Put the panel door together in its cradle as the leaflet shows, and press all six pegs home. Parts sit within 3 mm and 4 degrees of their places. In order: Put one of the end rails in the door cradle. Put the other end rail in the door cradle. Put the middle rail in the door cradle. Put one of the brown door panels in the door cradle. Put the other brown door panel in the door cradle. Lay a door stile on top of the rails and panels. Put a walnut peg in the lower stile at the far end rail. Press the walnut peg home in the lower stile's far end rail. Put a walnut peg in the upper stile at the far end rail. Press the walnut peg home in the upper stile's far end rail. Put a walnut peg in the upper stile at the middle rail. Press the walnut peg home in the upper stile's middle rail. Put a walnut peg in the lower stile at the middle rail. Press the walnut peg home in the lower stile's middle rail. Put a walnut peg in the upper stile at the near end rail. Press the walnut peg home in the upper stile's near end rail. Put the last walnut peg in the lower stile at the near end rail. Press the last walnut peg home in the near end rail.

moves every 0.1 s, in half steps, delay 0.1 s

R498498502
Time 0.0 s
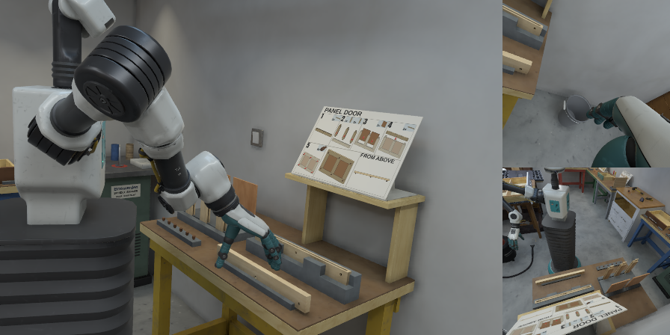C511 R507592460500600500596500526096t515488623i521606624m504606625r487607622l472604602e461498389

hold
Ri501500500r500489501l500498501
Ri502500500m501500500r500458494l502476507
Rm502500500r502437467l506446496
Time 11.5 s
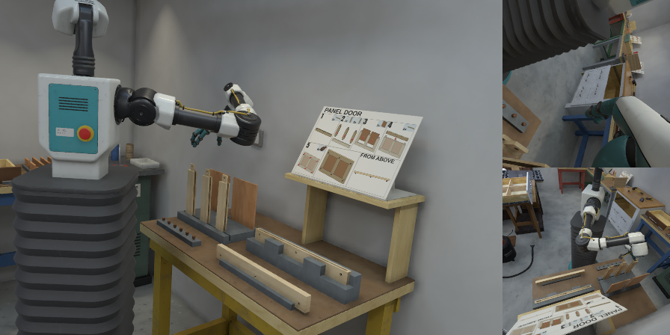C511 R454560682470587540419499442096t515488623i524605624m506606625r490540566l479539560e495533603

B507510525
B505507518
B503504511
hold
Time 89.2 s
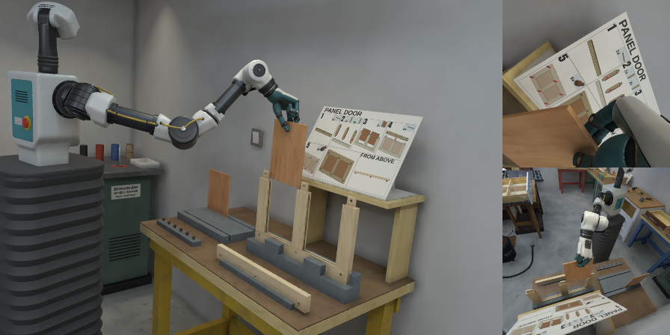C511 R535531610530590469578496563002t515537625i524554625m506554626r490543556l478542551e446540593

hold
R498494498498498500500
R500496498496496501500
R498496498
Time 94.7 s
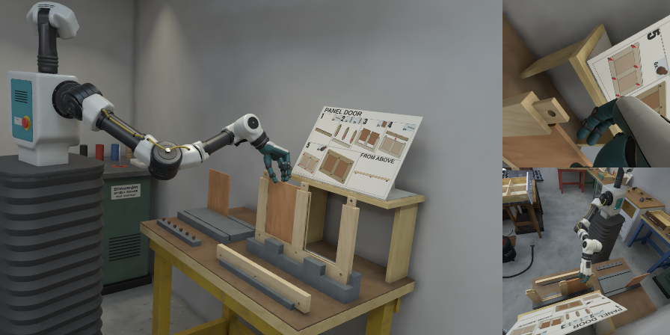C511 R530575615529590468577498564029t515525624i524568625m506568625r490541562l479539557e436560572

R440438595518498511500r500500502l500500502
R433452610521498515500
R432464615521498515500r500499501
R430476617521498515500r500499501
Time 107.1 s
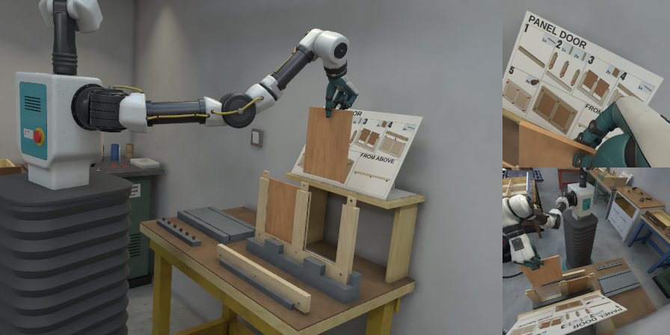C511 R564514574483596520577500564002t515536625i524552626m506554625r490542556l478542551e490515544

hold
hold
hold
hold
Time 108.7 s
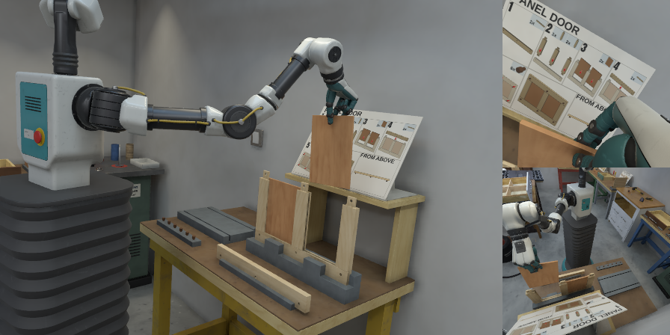C511 R566519573491599514582500557002t515536625i524552626m506554625r490542556l478542551e491523542

Rt502511496i499499498
R494498503500500498500
R494500503
R494504501i499495498
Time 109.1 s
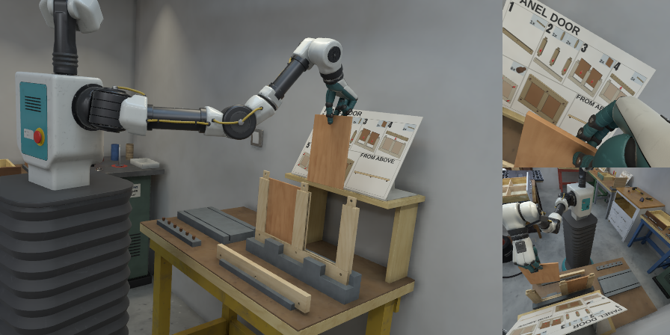C511 R565520573491599513582499557002t516538624i524555626m506554625r490542556l478542551e491523542

R494504499
R494506499t500509497i499494498
R496506499
R494504501
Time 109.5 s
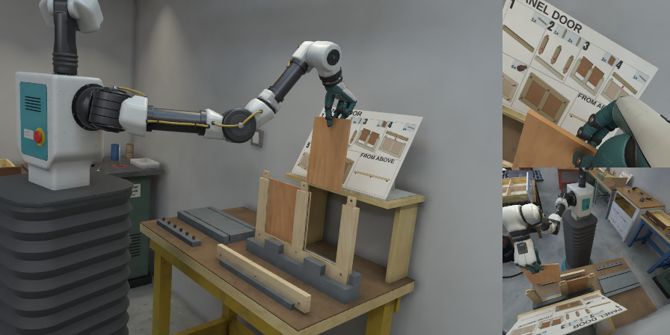C511 R565522574491599513582499557002t516538624i525555626m506554625r490542556l478542551e491526541

R492500503
R491498506
R489498506
R492500503
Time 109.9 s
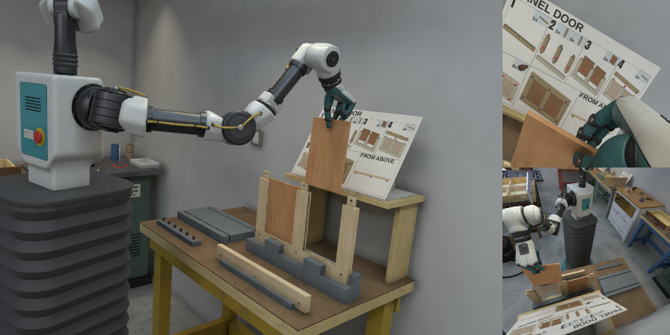C511 R565523575491599513582499557002t516537624i525554626m506554625r490542556l478542551e491527541

R497502496502500500500
R501504494502500502500
R501506492503500504500
R499508496503500504500
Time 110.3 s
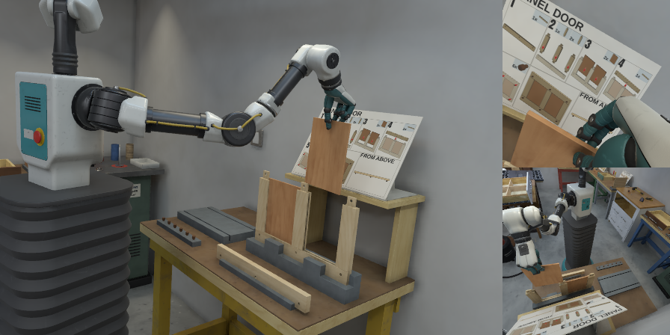C511 R565524574491598515582499557002t516537624i525554625m506554625r490542556l478542551e491528540

R499510496503500504500
R496494501500500500500
hold
hold
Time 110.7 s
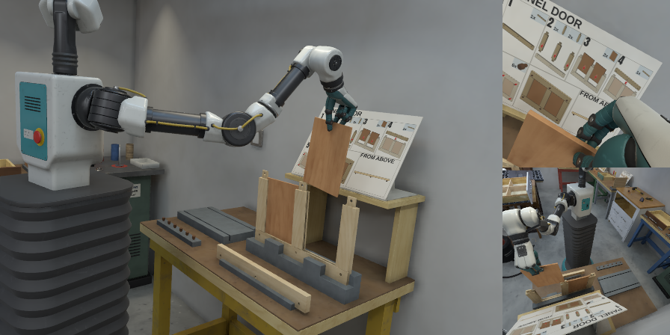C511 R565524573490598516582500557002t515537624i525554625m506554625r490542556l478542551e491528539

hold
hold
hold
R494492499
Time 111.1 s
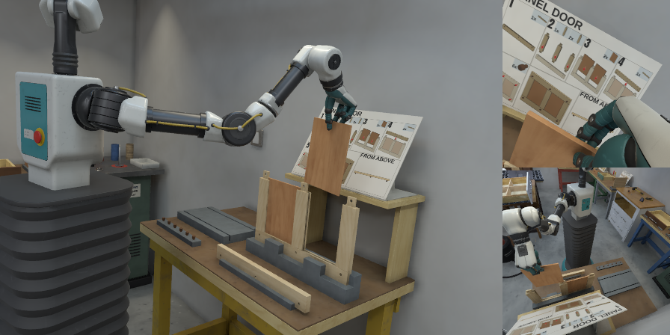C511 R565524574490598516582500557002t515537624i525554625m506554625r490542556l478542551e491528539

R494488499
R495484497499496496500
R499484494497494494500
R500484490497492494500
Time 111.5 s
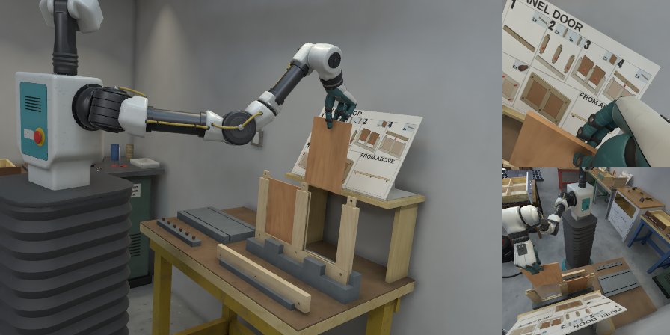C511 R565523573491598515581499559002t515537624i525554625m506554625r490542556l478542551e491527540

R500486490499492494500
R500486490499492494500
R498486490499492494500
R497488494
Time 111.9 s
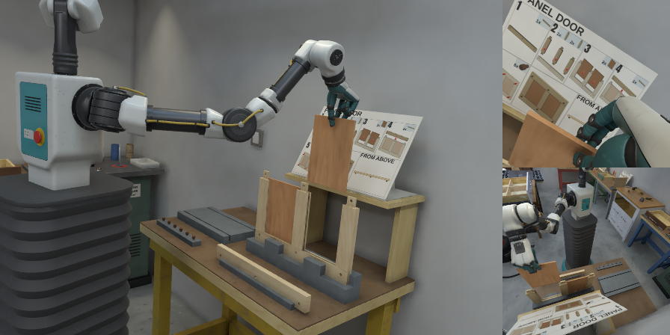C511 R567521571494599513578496563002t515537624i525554625m506554625r490542556l478542551e492525539

hold
hold
R496496499
hold
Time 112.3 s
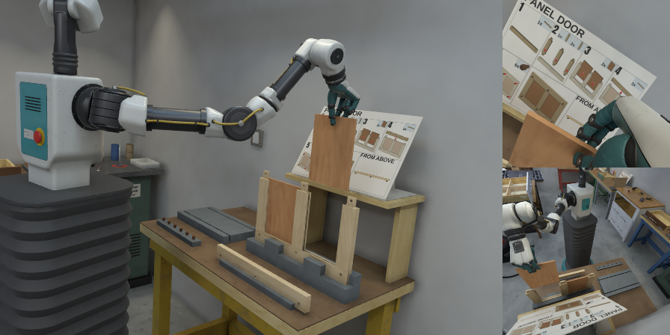C511 R567520571495599513577496564002t515537624i525554625m506554625r490542556l478542551e492524539

R494496499498500498500
R490496504495500497500
R487498508495500495500
R487498510495500495500t500509498m500495498
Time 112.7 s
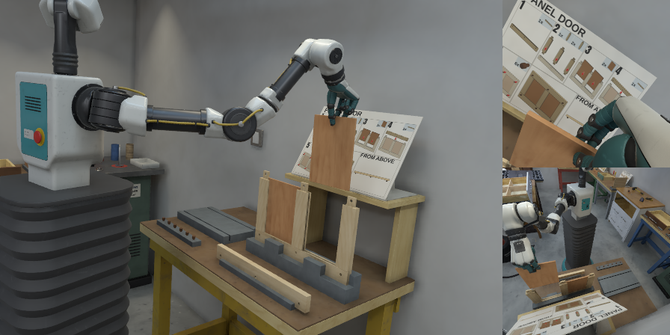C511 R566520571496599511577496564002t515537624i525554625m506554625r490542556l478542551e492525540

R489496510495500495500
R489496508493498495500
R491500506495500495500
R492504501497500496500
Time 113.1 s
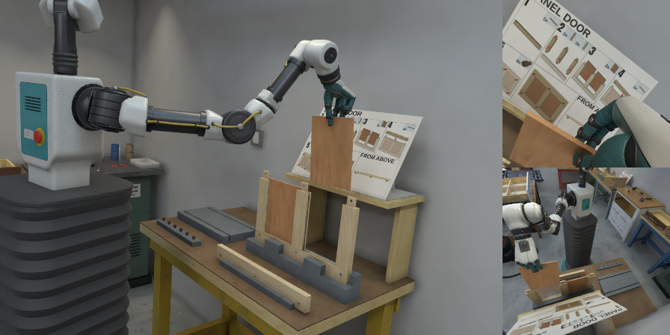C511 R565520573500600507576496565002t515537625i525554625m506554625r490542556l478542551e491527541

R494506499
R496506499
R496506499
R492502501
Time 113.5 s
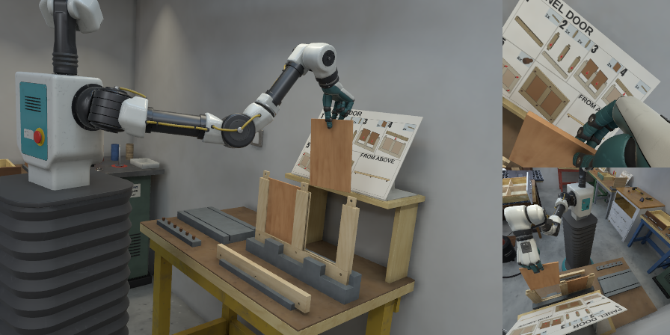C511 R565523573501600506576495565002t515537625i525554625m506554625r490542556l478542551e491529541

R488498504
R489496506
R491498506
R494500501502500502500
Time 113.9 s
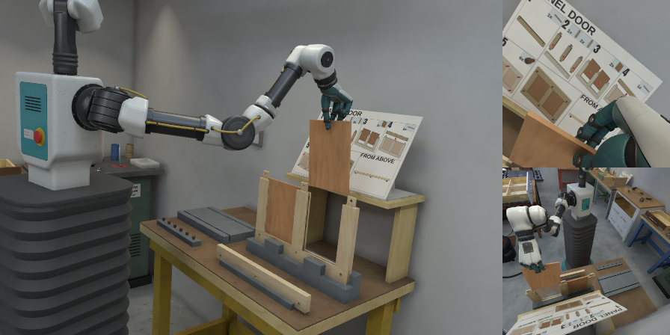C511 R564523574501600506576495565002t515537625i525554625m506554625r490542556l478542551e491531540

R497504496
R501504492504500501500
R501504492504500501500
R501506494503500504500
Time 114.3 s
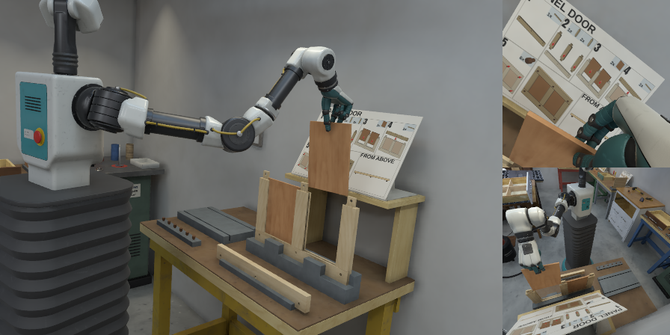C511 R564525574500600508576495565002t515537625i525554625m506554625r490542556l478542551e491532539

R501506494503500504500
R501504494
R501502492502500502500
R503502491504500501500
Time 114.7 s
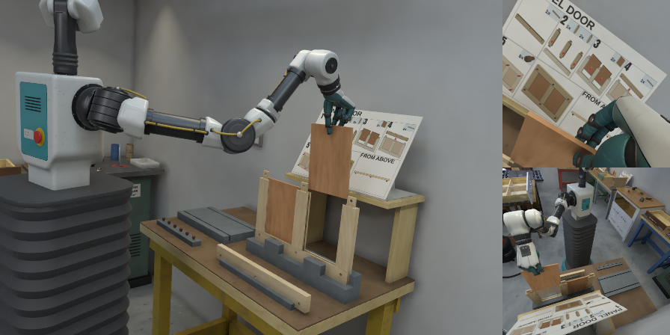C511 R565527573497599510576496565002t515537625i525554625m506554625r490542556l478542551e491533537

R503502491505500503500
R502502489t500509497i499496499m500494497
R501500492502500502500
hold
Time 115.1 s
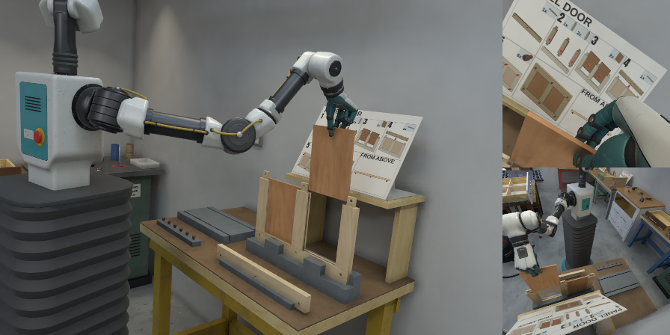C511 R567528571496599512576496565002t515537625i525554626m506554625r490542556l478542551e492532535

hold
hold
R496496499
R496498501500502502500
R496498501501502504500
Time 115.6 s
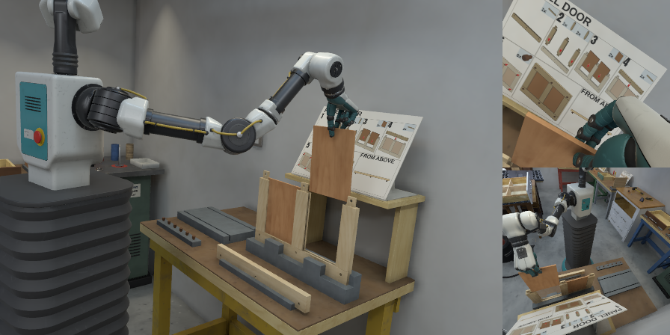C511 R567529571495599513576495565002t515537625i525554626m507554625r490542556l478542551e492533534

R496496501499502504500
R496498501
R494502501
R496506499
